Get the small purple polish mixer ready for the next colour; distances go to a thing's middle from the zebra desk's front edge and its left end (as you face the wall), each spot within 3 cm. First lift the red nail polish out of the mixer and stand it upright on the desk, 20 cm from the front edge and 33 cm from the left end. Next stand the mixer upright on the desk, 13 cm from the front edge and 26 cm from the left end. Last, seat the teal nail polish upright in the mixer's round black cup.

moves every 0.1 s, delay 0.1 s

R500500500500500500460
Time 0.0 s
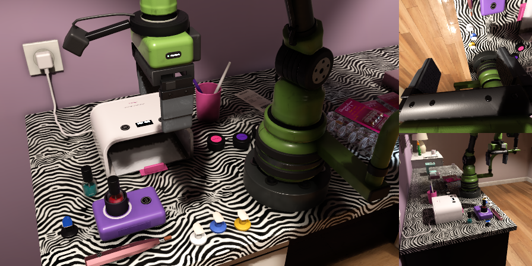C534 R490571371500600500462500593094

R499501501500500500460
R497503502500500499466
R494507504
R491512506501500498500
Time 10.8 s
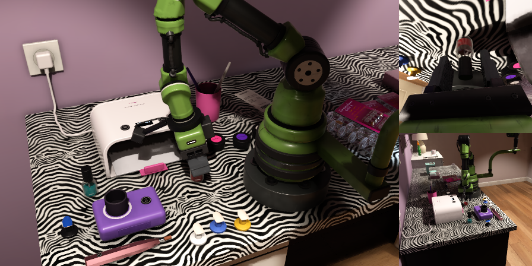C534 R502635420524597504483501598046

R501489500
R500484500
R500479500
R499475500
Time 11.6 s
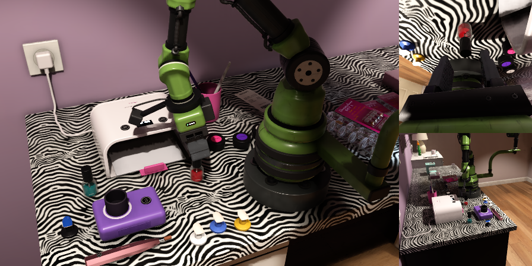C534 R501623419524597504482501598048

R471491474499493503525
R467496470499493503500
R466499467498493503500
R465501467499493503500
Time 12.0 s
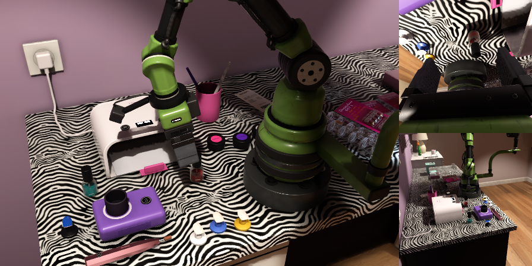C534 R493619412520598505475500597094

R465501467498493504500
R465501468499493504500
R466501469498493504500
R467503471499494503500
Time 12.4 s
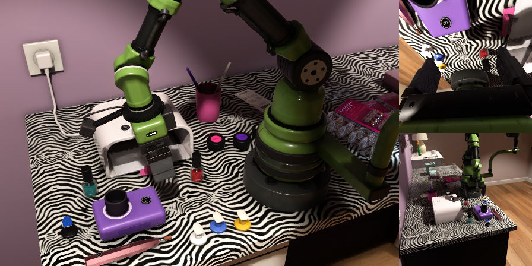C534 R481619401516599505467500595094

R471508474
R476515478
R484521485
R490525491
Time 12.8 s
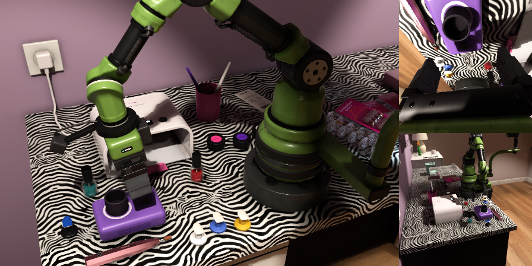C534 R471621392514599505463500593094

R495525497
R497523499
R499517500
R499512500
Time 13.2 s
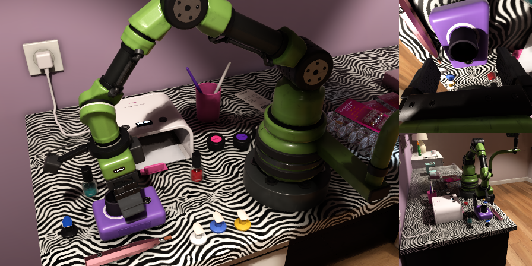C534 R469629390514599505463500593094

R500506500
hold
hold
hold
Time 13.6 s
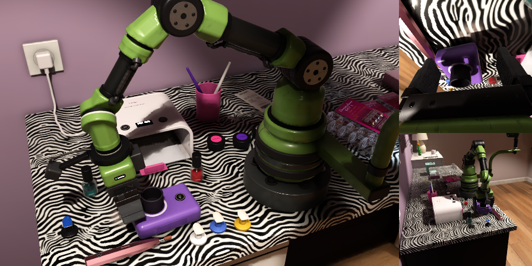C534 R469632390513599505463500593094

R503500500500499500500
R508499501
R515499502500498500500
R521498503500497500500
R527498504500496500500
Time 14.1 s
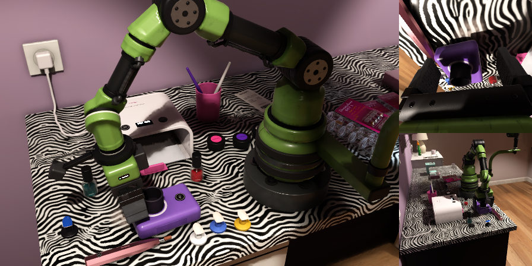C534 R471632390513599505462500592094

R530498505500496500500
R530500504500497500500
R527503503500498500500
R519506502
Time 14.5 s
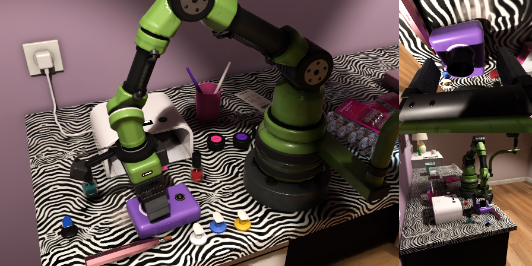C534 R480631392512599506458500591094

R511508501
R505507500
hold
hold
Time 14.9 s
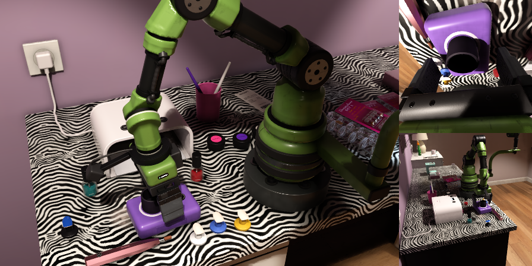C534 R485633392512599506457500590094

hold
R499502500
R499504500
R499508500
R500511500
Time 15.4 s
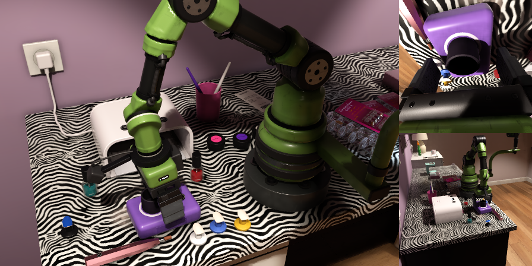C534 R485634392512599506457500590094

R500513500
R500514500
R499512500
R499509500
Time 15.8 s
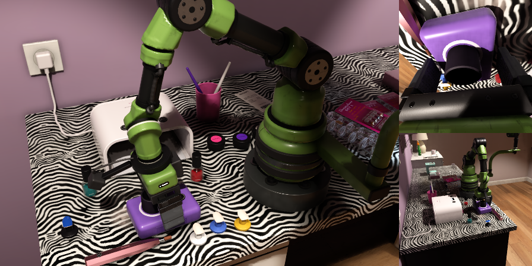C534 R485638392513599506457500590094

R499505500
hold
R500501500
hold
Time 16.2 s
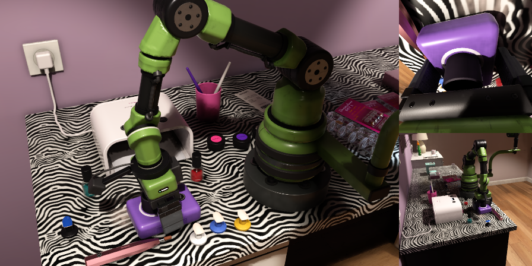C534 R485640392513599506457500590094

hold
R500500500500499500460
R500500500500499500460
R500500500500500500460
R500500500500500500490
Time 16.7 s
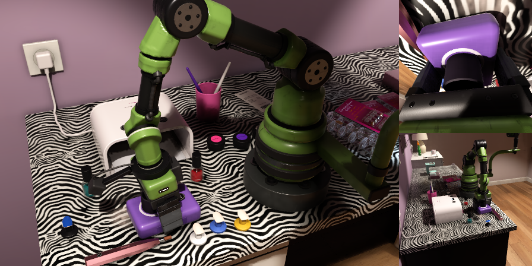C534 R485641392512599506456500590085

R500500500500500500490
R500500500500500500490
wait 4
R500499500
R500498500
R500496500
R500493500
R500490500
R500489501
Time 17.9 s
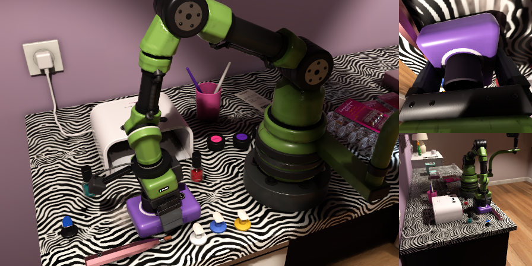C534 R485640392512599506456500590085

R502489502500501500500
R505489504500502500500
R508491506500503500500
R510494508500503500500
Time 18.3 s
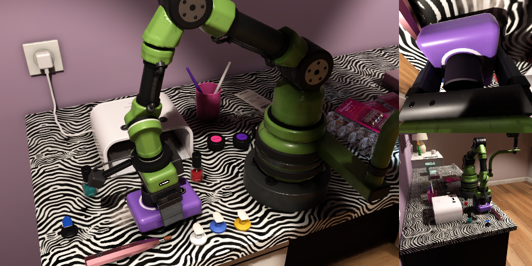C534 R485637393512599506457500590085

R511498509500503500500
R511500509500503500500
R510503508500503499500
R508505506
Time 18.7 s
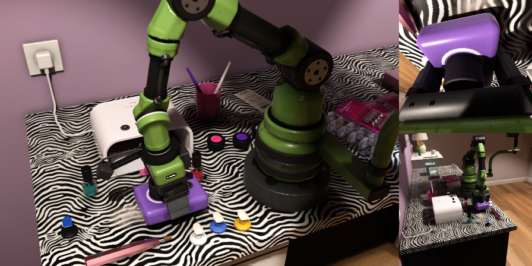C534 R489636395512599505460500592085

R505508504
R503509502500501500500
R501508501
R501506500
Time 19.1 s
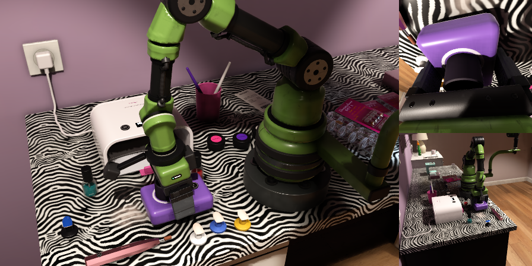C534 R491638397513599505462500592085

R500505500
R500503500
hold
R500500500
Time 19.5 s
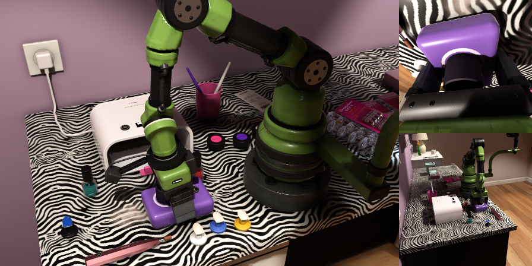C534 R491640397513599505462500593085

hold
hold
R500500500
hold
hold
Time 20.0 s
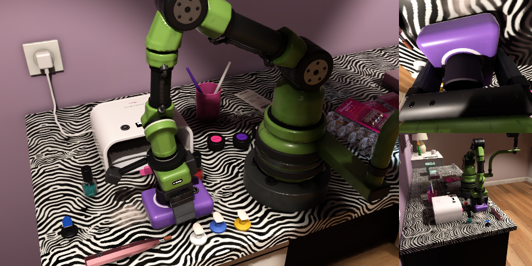C534 R491641397513599505462500593085

R500502500500500500514
hold
hold
hold
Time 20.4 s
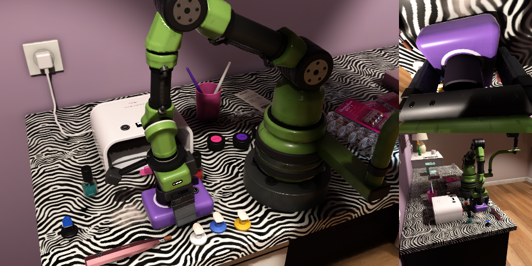C534 R491641397513599505462500593094

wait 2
R500498499
R500496499
R500491500
R500488500
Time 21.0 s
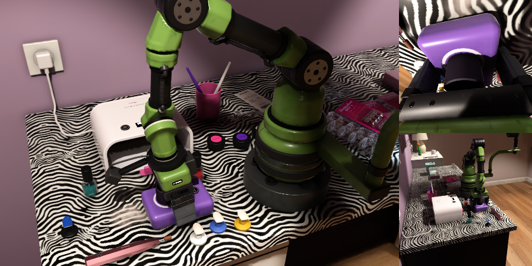C534 R491640397513599505463500593094

R500483500
R500479500
R500474500
R500471500
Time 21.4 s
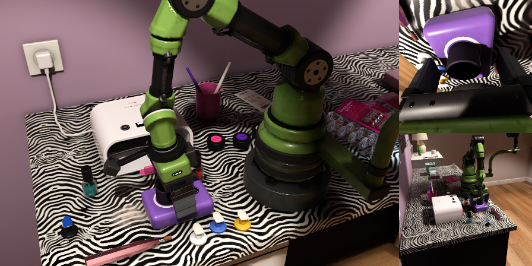C534 R491634397513599505462500593094

R500468500
R499466500
R493467502
R485470503499500501460
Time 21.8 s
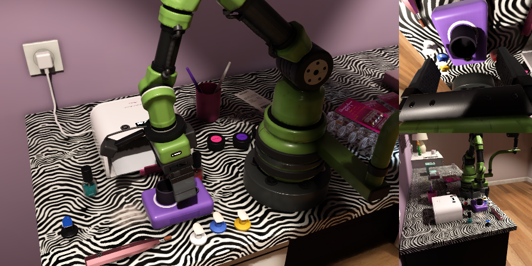C534 R491624397513599505462500593094

R474478507499500501460
R466486509499500501464
R461493511500500501500
R459497510500500502500
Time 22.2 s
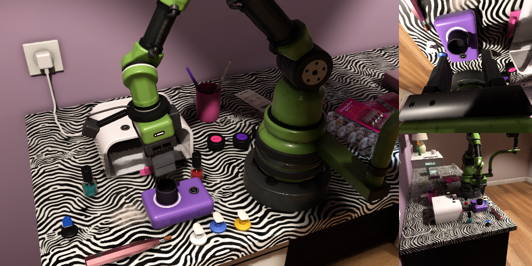C534 R482616399512599504462501593050

R458499511
R458500511500500502500
R459500512499500502500
R460499511
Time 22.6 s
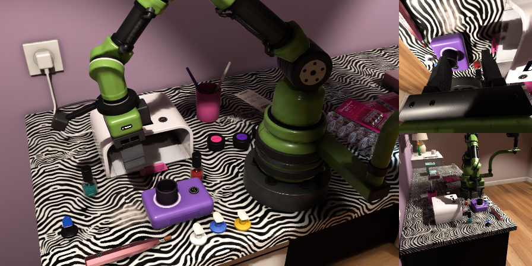C534 R469616403510599504462500593050

R461499510499500502500
R463500509
R465503509
R469506508
